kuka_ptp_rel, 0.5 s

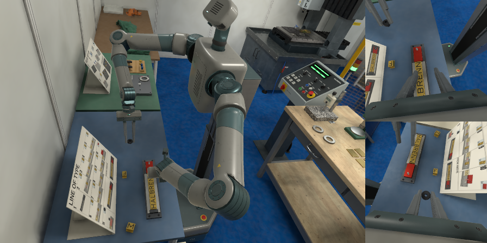R joints 84 25 -122 118 -120 37 15, 449 17 968, 0 46 -89, 100 0 0, 29. L joints 73 71 -123 131 -113 33 -33, 325 249 940, -2 -50 -87, -100 5 0, 54. Torso joints 903. Camera 512 930 1910, -27 -72 -64, -96 24 14

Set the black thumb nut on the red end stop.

R: PTP_REL {A1 -12.83, A2 -7.73, A3 4.63, A4 0.68, A5 -15.51, A6 8.80, A7 11.77}
R: GRIP(15.4)
L: PTP_REL {A1 0.07, A2 -0.06, A3 0.05, A4 0.04, A5 0.06, A6 0.11, A7 0.09}
